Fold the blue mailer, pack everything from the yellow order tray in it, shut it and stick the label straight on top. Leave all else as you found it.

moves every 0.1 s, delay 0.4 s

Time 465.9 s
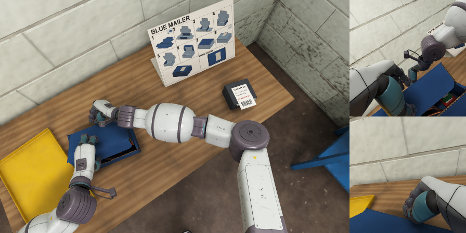C571 R407730324440575472458500591000t521555652i530566655m506562653e561673285 L423706285491591539520540411052t521478653i530406654m505406654e355695159

Rt503519492m500495497 L499502501
Rt503517493
Rt502513495i497487495m500497498
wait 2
Rt502512495i498487495m501497499 Lt500498500
hold
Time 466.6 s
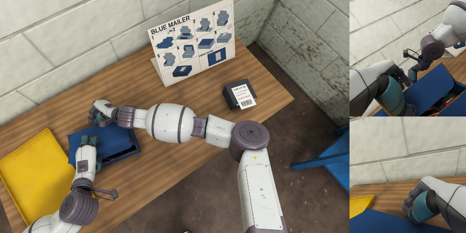C571 R407730324440575472458500591000t521556652i532565655m505561653e561673285 L423707285489590542519543412052t521478654i530406654m505406654e355696158

hold
hold
Rt503513495
hold
Lt500497499
hold
hold
hold
hold
Lt499498500
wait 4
L500505500503500501500
L501508498505500502500
L501509497506500502500
L501508497506500502500e501504489
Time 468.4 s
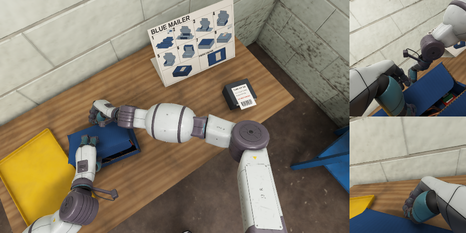C571 R407730324440575472458500591000t521555652i530566655m506562653e561673285 L423707285489590542519543412052t521478653i530406654m505406654e355696158

L501509497505500502500
L502508497505500502500i499501500
L502509497506500503500t500498501
L501508497506501503500
